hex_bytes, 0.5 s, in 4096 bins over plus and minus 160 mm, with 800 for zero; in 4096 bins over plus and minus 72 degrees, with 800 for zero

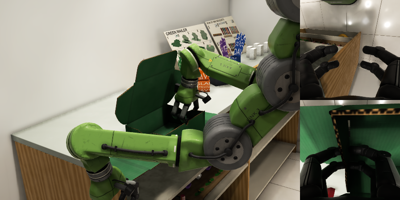R 94 469 1163, -14 97 20, -61 7 -79, 0, tips 17 -11 130, 18 4 129, -18 2 128, -18 -13 129. L -114 552 747, 20 95 24, -59 31 -75, 46, tips 18 32 131, 18 -31 131, -18 -31 130, -18 31 131. Base. Camera 1297, -2 31 95, 100 7 0

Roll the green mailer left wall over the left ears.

800800800800800800FFF8008008008008008008008008008008008007D95F16C27FF7FE7F4A26800800800800800800800800800800800800800800800
